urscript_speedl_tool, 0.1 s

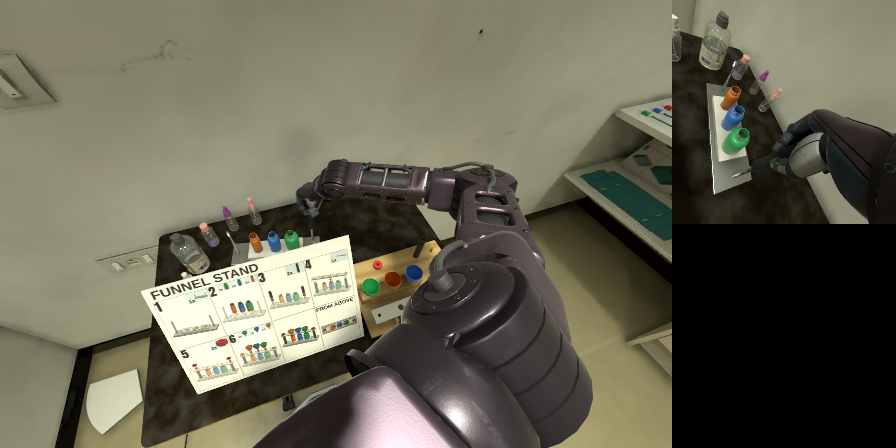R -73 556 468, 1 100 1, -75 0 67, 8, tips 13 29 105, 20 48 105, 4 53 105, -9 36 47, -18 35 43. Base. Head -42 52. Camera 744, 0 79 61, 100 0 0

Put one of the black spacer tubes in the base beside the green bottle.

speedl(in_tool([-0.008, 0.005, 0.021, 0.00, 0.00, 0.00]), a=5)
rq_move(255)
set_thumb([0.000, 0.000, 0.000])
set_index([0.000, 0.000, 0.000])
set_middle([0.000, 0.000, 0.000])
set_ring([0.000, 0.000, 0.000])
set_little([0.000, 0.000, 0.000])
set_base([0.000, 0.000, 0.00])
set_head([0.00, 0.00])
